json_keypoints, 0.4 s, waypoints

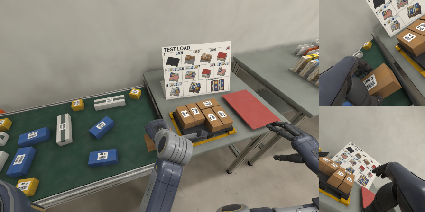R 431 -359 171, 64 30 -71, 64 30 71, 96, tips 15 -12 123, 21 106 124, 4 106 125, -13 107 122, -28 104 102. L 427 44 126, 15 8 -98, -89 -41 -17, 50, tips 15 -13 124, 22 -78 125, 5 -78 126, -12 -79 122, -28 -78 109. Base. Camera 112 8 643, 68 9 -73, 12 -99 0
{"right": {"points": [354.1, -395.3, 255.7, 393.7, -376.7, 129.9, 467.9, -341.7, 211.9], "thumb": [15.0, -12.0, 123.1], "index": [21.1, 105.7, 124.2], "middle": [4.0, 106.2, 125.3], "ring": [-12.5, 106.7, 121.6], "little": [-28.1, 104.4, 102.2]}, "left": {"points": [408.7, 34.3, 244.6, 395.7, 29.3, 120.3, 458.4, 58.4, 132.4], "thumb": [15.4, -13.1, 124.1], "index": [21.7, -77.9, 125.4], "middle": [4.6, -78.4, 125.7], "ring": [-12.5, -79.0, 121.7], "little": [-27.8, -78.5, 109.3]}, "base": [0.0, 0.0, 0.000]}

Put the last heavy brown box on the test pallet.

{"right": {"points": [354.0, -395.1, 256.0, 393.6, -376.6, 130.1, 467.8, -341.5, 212.0], "thumb": [14.9, -11.9, 123.1], "index": [21.1, 105.6, 124.2], "middle": [3.9, 106.2, 125.3], "ring": [-12.6, 106.7, 121.6]}, "left": {"points": [410.5, 25.6, 245.2, 404.7, 23.6, 122.3, 453.6, 46.2, 131.8], "thumb": [15.4, -25.2, 122.5], "index": [21.3, -70.8, 124.6], "middle": [4.8, -75.4, 125.2], "ring": [-12.4, -77.3, 121.5], "little": [-28.1, -79.1, 109.3]}}
